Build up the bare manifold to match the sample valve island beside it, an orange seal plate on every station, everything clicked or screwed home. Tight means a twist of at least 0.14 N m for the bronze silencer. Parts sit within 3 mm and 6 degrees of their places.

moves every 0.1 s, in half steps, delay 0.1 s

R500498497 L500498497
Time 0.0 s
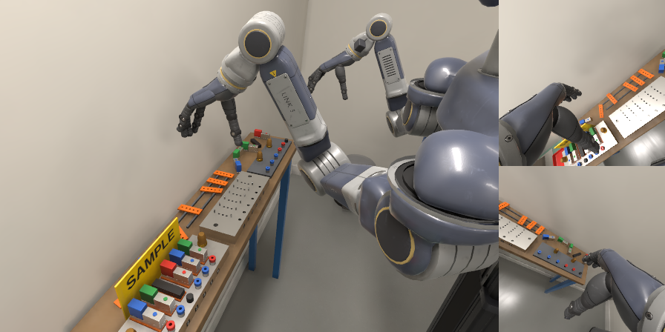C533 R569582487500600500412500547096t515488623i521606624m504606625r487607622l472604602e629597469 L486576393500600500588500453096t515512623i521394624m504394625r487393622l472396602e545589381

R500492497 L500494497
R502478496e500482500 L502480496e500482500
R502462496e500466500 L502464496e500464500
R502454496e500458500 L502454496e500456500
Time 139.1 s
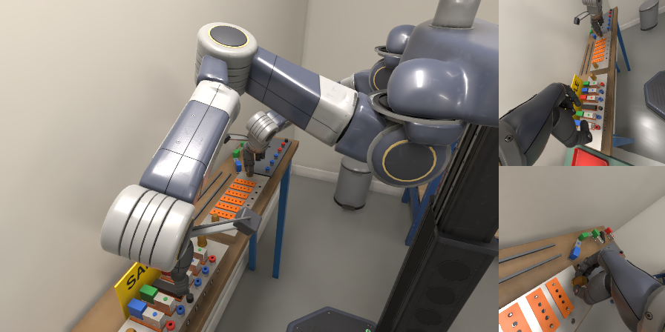C533 R506640459500600500493500600013t515531624i524559625m506560625r490543556l478542551e554587493 L478606327500600500525500403018t517477606i517430607m506456574r490460566l479461560e495532369

R503502501499518498500
hold
R503502501498502501500
hold
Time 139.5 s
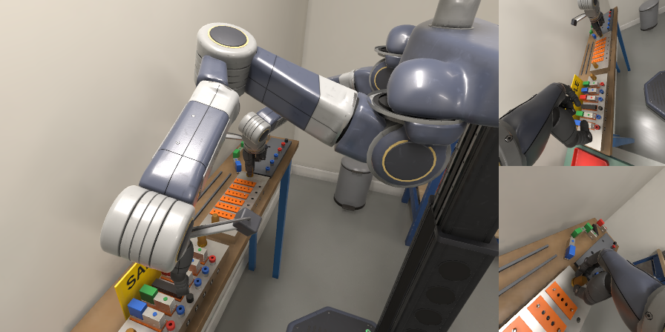C533 R506640459501600500504500600013t515531624i524559625m506560625r490543556l478542551e552585492 L478606327500600500525500403018t517477606i517430607m506456574r490460566l479461560e495532369

Rt502510498i499497499m500495498
Rt501503500i500499500m500499500e495488503
R503500501t500499500i500501500m500501500
R503498501t500498500i500502500m500503500e492482502
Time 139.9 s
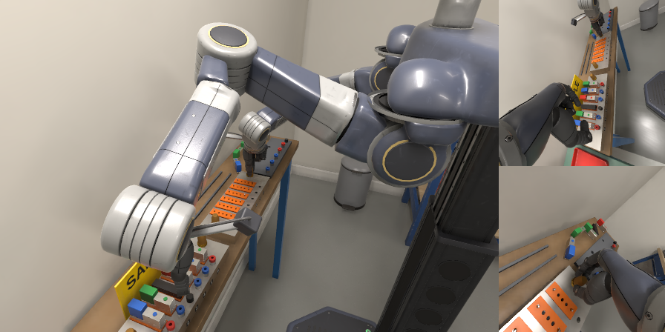C533 R506640459500600500505500600015t515529624i524559625m506560625r490543556l478542551e551583493 L478606327500600500525500403018t517477606i517430607m506456574r490460566l479461560e495532369

R503498501500490500500t500497500i500504500m500504500e492464509
R503498501500450500500t500496500i500506500m500506500e502438529
R503498501500410500500t500495500i500508500m500507500r500498504l500499501e525430548
R504498500500392500500t500498500m500505500r500499504l501498505
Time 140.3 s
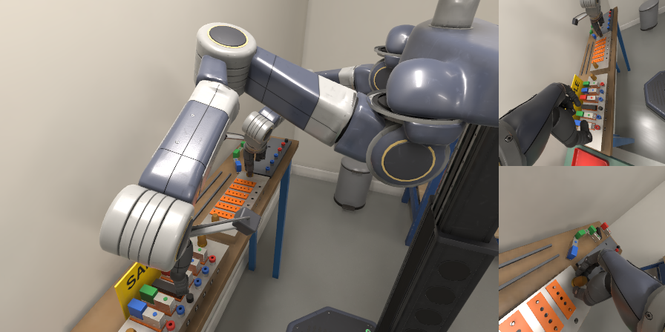C533 R506640459500600500479500598024t515526624i524564625m506565625r490543556l478541551e553572498 L478606327500600500525500403018t517477606i517430607m506456574r490460566l479461560e495532369

R504498500500390500500r500498507l500499504
R503498501498390501500l500499503
R500498500498392501500r500499505l500500502e583434552
R502498499499396503500r500500502e572424537
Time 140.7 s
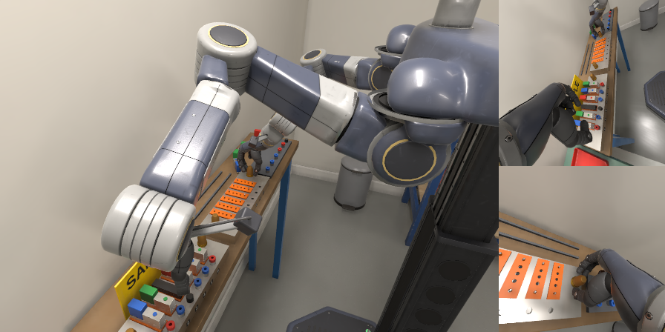C533 R506640459501600500409501541029t515524624i524569625m506569625r490540564l478539556e568559511 L478606327500600500525500403018t517477606i517430607m506456574r490460566l479461560e495532369

R502498499499398503500r500500502l501500502
R502498499498404501500
R502498499497412499500l500500502e489402481
R497494502498442501500l500500502
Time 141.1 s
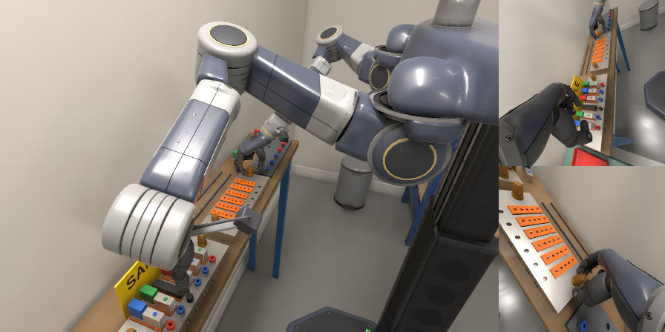C533 R507640459501600501403501477029t515524624i524569625m506569625r490540566l479539558e574540511 L478606327500600500525500403018t517477606i517430607m506456574r490460566l479461560e495532369

R492492502499478505500
R497496499499496503500
hold
hold
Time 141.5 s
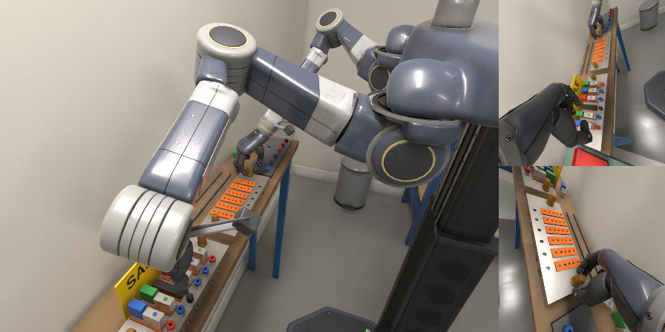C533 R506640459500600500408500460029t515524624i524569625m506569625r490540566l478539559e572536510 L478606327500600500525500403018t517477606i517430607m506456574r490460566l479461560e495532369

Re498504501
Re509518508
Re521532516
Re527542519
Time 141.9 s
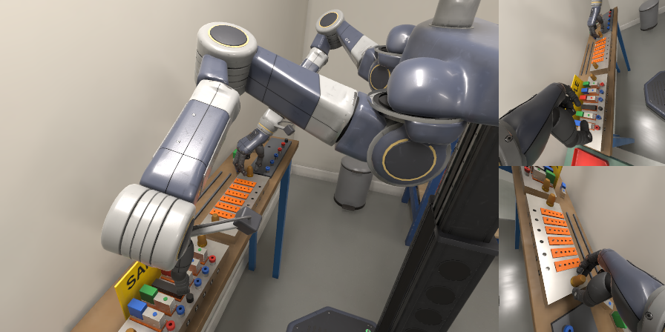C533 R506640459500600500408500460029t515524624i524569625m506569625r490540566l478539559e575540512 L478606327500600500525500403018t517477606i517430607m506456574r490460566l479461560e495532369

Re529552518
Re533558518
Re533566513
Re536568511
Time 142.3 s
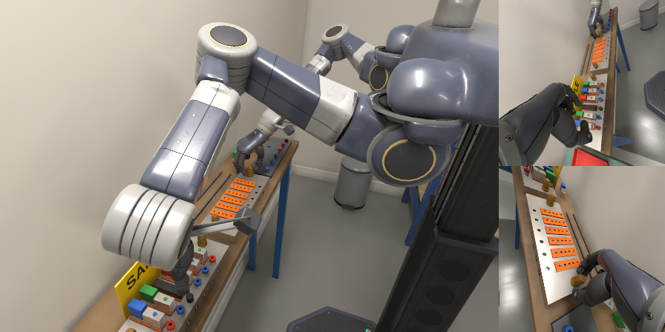C533 R506640459500600500408500460029t515524624i524569625m506569625r490540566l478539559e583552516 L478606327500600500525500403018t517477606i517430607m506456574r490460566l479461560e495532369

Re535576505
Re534580499
Re533582493
Re532584487
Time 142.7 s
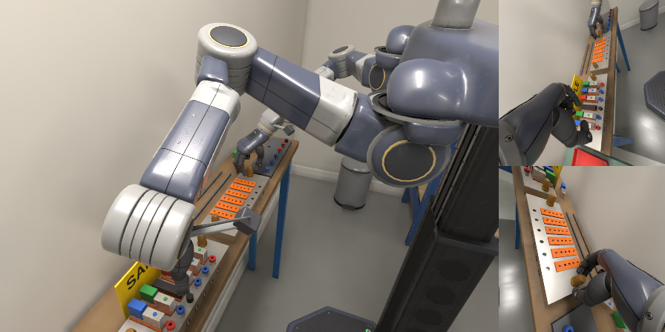C533 R506639459500600500408500460029t515525624i524569625m506569625r490540566l478539559e591569516 L478606327500600500525500403018t517477606i517430607m506456574r490460566l479461560e495532369

Re528586480
Re524584473
Re521582468
Re517580461
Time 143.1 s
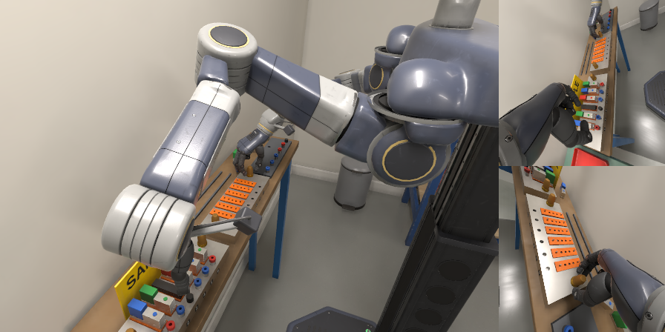C533 R506639459500600500408500460029t515525624i524569625m506569625r490540566l478539559e597588510 L478606327500600500525500403018t517477606i517430607m506456574r490460566l479461560e495532369

Re514578455
Re510574448
R502500499500498500500e505566449
R502498499500494500500e498534471
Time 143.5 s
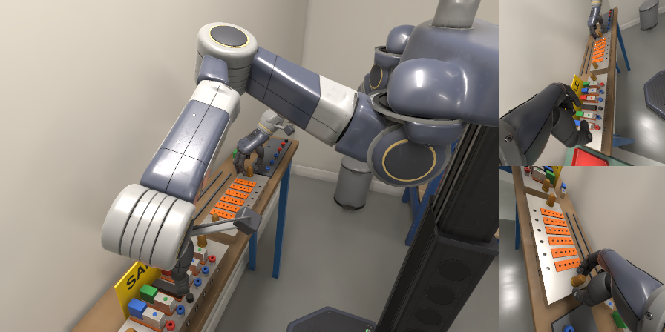C533 R506639459500600500408500460029t515525624i524569625m506569625r490540566l478539559e600604499 L478606327500600500525500403018t517477606i517430607m506456574r490460566l479461560e495532369

R502498499502482499500e489500501
R503500501502448499500
R501500502500414500500
R501498502500396500500
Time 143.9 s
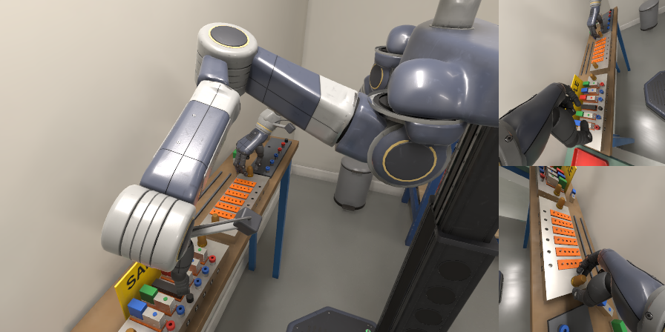C533 R507640459500600501424501436029t515525624i524569625m506569625r490540566l478539559e595600503 L478606327500600500525500403018t517477606i517430607m506456574r490460566l479461560e495532369

R500498500498390501500
R499498498498390501500
R501496497498396501500
R501496497498432501500
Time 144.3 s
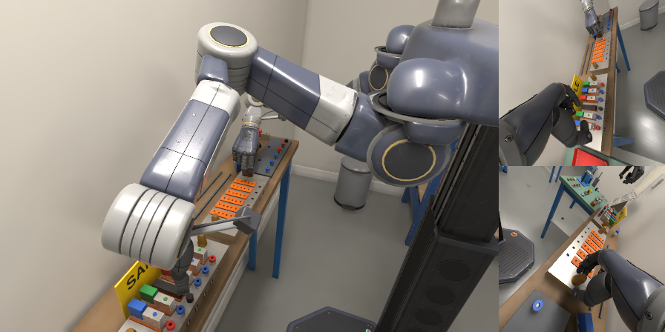C533 R506640459500600500495500400029t515525624i524569625m506569625r490540566l478539559e575592504 L478606327500600500525500403018t517477606i517430607m506456574r490460566l479461560e495532369

R501498497500476500500
hold
hold
hold
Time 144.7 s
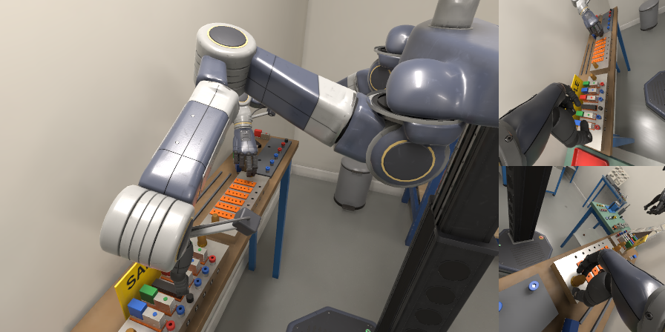C533 R506639459500600499515499401029t515525624i524569625m506569625r490540566l478539559e572591503 L478606327500600500525500403018t517477606i517430607m506456574r490460566l479461560e495532369

hold
hold
R502500499
R503500501
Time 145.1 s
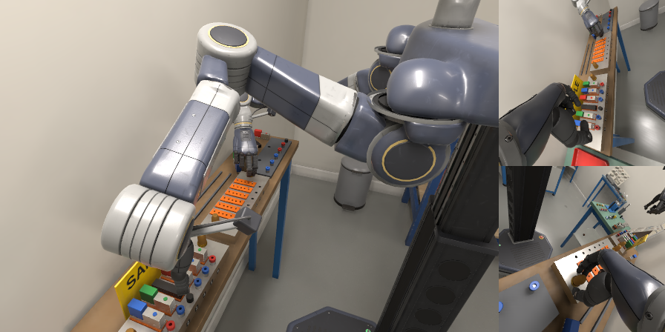C533 R506639459500600500515500401029t515525624i524569625m506569625r490540566l478539559e572591503 L478606327500600500525500403018t517477606i517430607m506456574r490460566l479461560e495532369

R503500501
hold
hold
R502500499t500504500i500496500m500495500
R503502498
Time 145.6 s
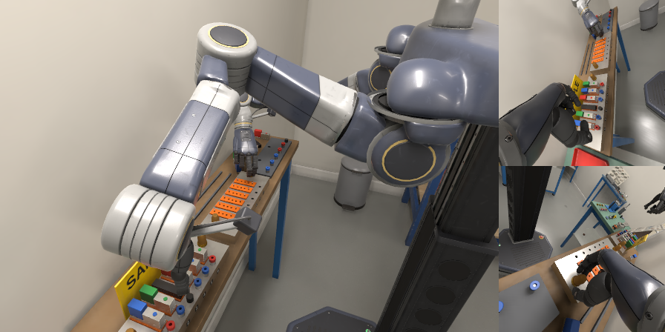C533 R506640459500600500515500401028t515525624i524568625m506568625r490540566l478539559e572591503 L478606327500600500525500403018t517477606i517430607m506456574r490460566l479461560e495532369

R503504498t500504500i500496500m500495500e497494502
R503504498t500503500i500496500m500495500
R502502499t500503500i500496500m500495500
R503504498500506500500t500503500i500496500m500495500
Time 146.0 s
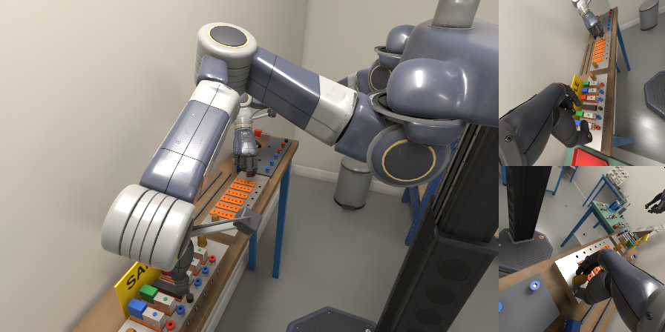C533 R506641459500600500515500401017t515530624i524562625m507562626r490540566l478539559e572590503 L478606327500600500525500403018t517477606i517430607m506456574r490460566l479461560e495532369

R502504499502546499500t500503500i500498500m500501500
R503502501502588499500m500499499
R504500502500606500500t502508498i499497499m500496498r500500498l501500498e599538504
R505500501500610500500t503513496i499494498m499492497r500500497
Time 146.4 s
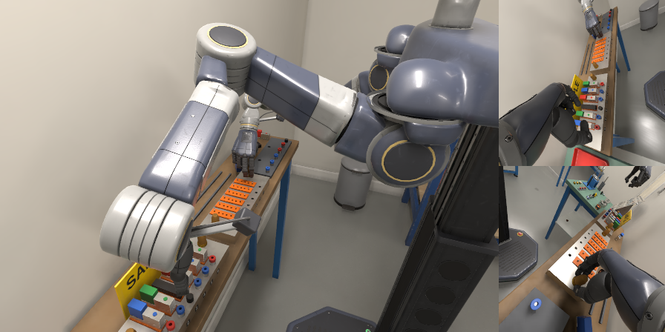C533 R506641459501600500462501408016t514531624i524562625m507562625r490540566l478539559e586596504 L478606327500600500525500403018t517477606i517430607m506456574r490460566l479461560e495532369

R504502502500608500500t503513496l501500497
R503502501501604502500m499492497r500500497
R502502499501600502500t503511497r500500497l501500498
R502500499500600500500i498494498l500500498
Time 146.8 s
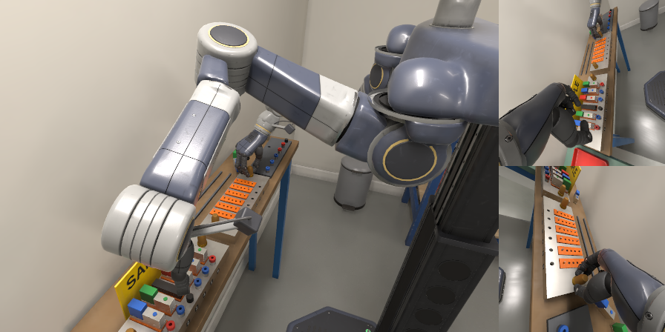C533 R506641459500600500404500470014t514532624i524561625m506561625r490540562l479540555e600606498 L478606327500600500525500403018t517477606i517430607m506456574r490460566l479461560e495532369

R502500499500604500500r500500497l500500498
R500500500502608499500
R500500500502610499500r500501497l500501498e445552428
R500500500502612499500
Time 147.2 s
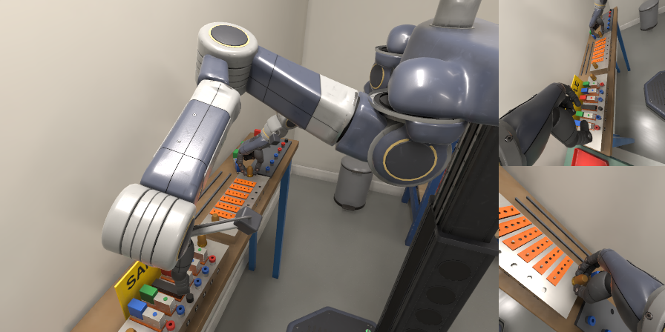C533 R506641459501600499408501540014t515531624i523561625m505560625r490540559l479540554e595619483 L478606327500600500525500403018t517477606i517430607m506456574r490460566l479461560e495532369

R500500500502612499500e408516449
R500500500503612501500t502513496m501496498r500501498l500501498
R499500498501588502500
R499498498501552502500e460504458
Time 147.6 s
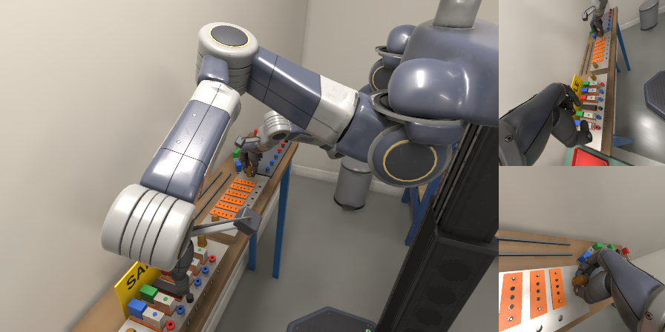C533 R506641459500600499462501592014t513531624i523560625m506560625r490541557l478541551e578620473 L478606327500600500525500403018t517477606i517430607m506456574r490460566l479461560e495532369

R494494497499528503500m500494498r500502499e486520435
R497496499500520500500e501530412
R500498500500520500500t507513496e502524414
R501500502502522499500e498512428
